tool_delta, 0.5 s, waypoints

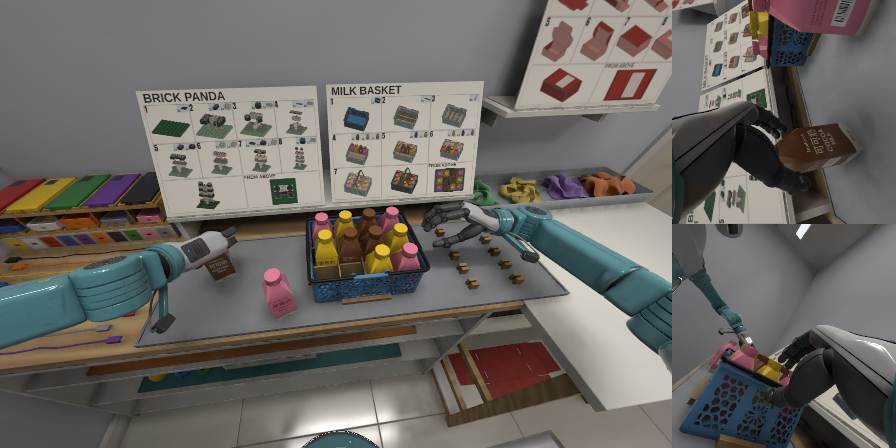R 228 379 358, -83 55 -10, -55 -82 14, 44, tips 15 17 124, 21 76 126, 4 76 125. L -287 399 333, -42 69 60, -76 9 -64, 75, tips 15 -1 125, 21 -91 126, 4 -92 126. Camera 514, 0 69 72, 100 0 0

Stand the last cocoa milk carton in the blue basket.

R500500500t500500500i500500500m500500500 L482496485478556467501t500501500i500499500m500500500
